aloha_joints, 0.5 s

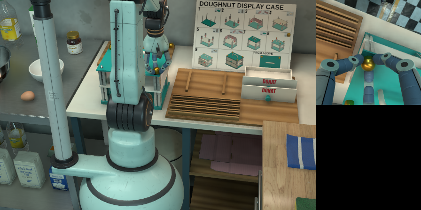R joints 3 -2 126 1 49 -82, 331 -15 183, 0 1 -100, 20 98 1, 19, tips 0 -17 146, 15 8 146, -15 10 146. Torso joints 280. Base. Camera -1022 -283 1088, 77 15 -61, 17 -99 -3
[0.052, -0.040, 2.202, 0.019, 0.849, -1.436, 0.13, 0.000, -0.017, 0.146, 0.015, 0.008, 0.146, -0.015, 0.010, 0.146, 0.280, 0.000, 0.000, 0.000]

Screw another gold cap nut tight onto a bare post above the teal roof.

[0.055, -0.041, 2.201, 0.019, 0.847, -0.529, 0.03, 0.000, -0.006, 0.141, 0.000, 0.001, 0.138, -0.001, -0.001, 0.138, 0.280, 0.000, 0.000, 0.000]
